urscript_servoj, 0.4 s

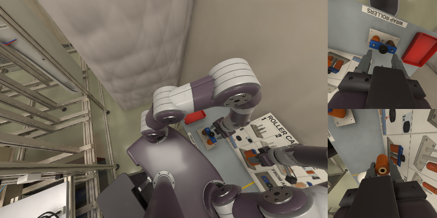R joints 14 17 25 115 0 22 -83, 366 -268 1034, 0 0 -100, 93 -37 0, 37. L joints -40 22 23 107 0 29 -154, 329 -40 1040, -1 1 -100, 25 97 1, 58. Torso joints 827. Base. Camera -15 44 1684, 31 34 -89, 73 -69 0
servoj([0.2487, 0.3005, 0.4422, 2.0116, 0.0001, 0.3852, -1.4425]) # right
rq_move(153) # right
servoj([-0.7045, 0.3767, 0.4081, 1.8649, 0.0003, 0.5015, -2.6944]) # left
rq_move(98) # left
set_torso([0.827])
set_base([0.000, 0.000, 0.0000])

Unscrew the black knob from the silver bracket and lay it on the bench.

rq_move(190) # right
servoj([-0.7099, 0.4041, 0.4292, 1.8580, -0.0011, 0.4526, -2.6959]) # left
set_base([0.000, 0.000, -0.0002])
